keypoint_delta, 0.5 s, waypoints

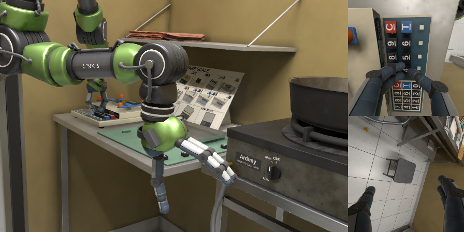R 48 273 625, 53 81 -25, 73 -59 -36, 126, tips 0 -75 146, 12 74 147, -12 74 147. L -339 358 1693, 4 100 2, -82 4 -57, 5, tips 0 12 145, 12 -10 146, -12 -10 147. Base. Camera 423, 1 21 98, 100 -5 0

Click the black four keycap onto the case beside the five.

R500500500500500500500500501t500500500i500500500m500500500 L500509500503500503496500498t500499500i500500501m500500500 B500500500
